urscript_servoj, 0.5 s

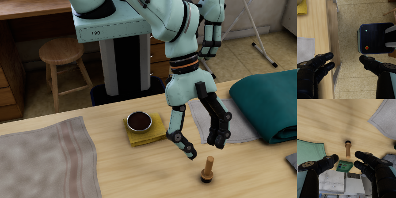R joints -14 65 5 47 -44 54 -92, 888 -23 112, 47 13 -87, -25 97 1, 44, tips 0 -34 176, 15 33 178, -15 33 178. L joints 34 35 57 119 -65 64 35, 491 134 103, 0 -19 -98, -100 0 0, 71, tips 0 48 177, 15 -46 178, -15 -46 178. Torso joints 497. Camera 1260 -251 630, -72 19 -67, 27 96 0
servoj([-0.2360, 1.1346, 0.0808, 0.8220, -0.7658, 0.9415, -1.6086]) # right
rq_move(181) # right
set_thumb([0.000, -0.034, 0.176]) # right
set_index([0.015, 0.033, 0.178]) # right
set_middle([-0.015, 0.033, 0.178]) # right
servoj([0.5977, 0.6080, 0.9977, 2.0851, -1.1415, 1.1196, 0.6118]) # left
rq_move(135) # left
set_thumb([0.000, 0.048, 0.177]) # left
set_index([0.015, -0.046, 0.178]) # left
set_middle([-0.015, -0.046, 0.178]) # left
set_torso([0.497])

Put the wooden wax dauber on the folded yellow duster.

servoj([-0.2236, 1.2522, 0.0872, 0.6732, -0.7622, 0.9670, -1.6546]) # right
set_index([0.015, 0.033, 0.179]) # right
set_middle([-0.015, 0.032, 0.178]) # right
rq_move(134) # left
set_index([0.015, -0.047, 0.178]) # left
